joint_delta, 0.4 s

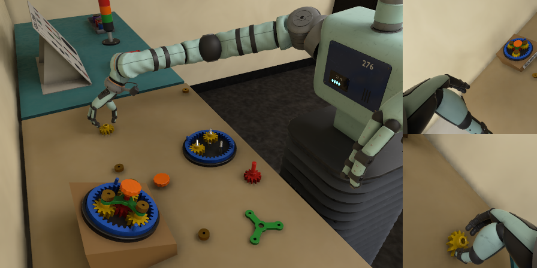R joints 61 51 -38 48 81 -62 21, 677 -415 38, 0 0 -100, 100 -1 0, 37, tips 13 15 104, 18 64 105, 3 64 105. L joints 87 94 -41 109 127 -108 75, 452 332 374, 0 0 -100, -100 0 0, 81, tips 13 10 103, 18 -89 104, 3 -90 105. Torso joints 266. Base. Camera 765 489 620, -35 -72 -60, -90 44 0

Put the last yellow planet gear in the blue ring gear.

R496489500484494517486476t500512500i500487500m500486500 B500500500
